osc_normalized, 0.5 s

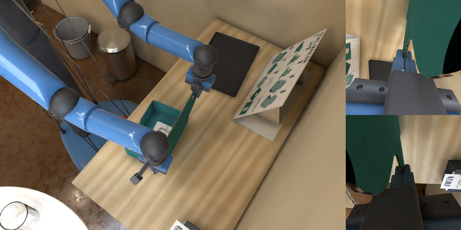R 601 -236 996, -10 0 -100, 100 -2 -10, 5. L 606 94 995, -9 0 -100, -100 1 9, 6. Base. Camera 814 -454 1912, -24 41 -88, 90 44 -4

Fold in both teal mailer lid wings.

[-0.091, 0.009, 0.011, -0.041, -0.011, -0.388, 0.91, -0.088, -0.012, 0.009, 0.028, -0.010, 0.399, 0.90, 0.000, 0.000, 0.000]
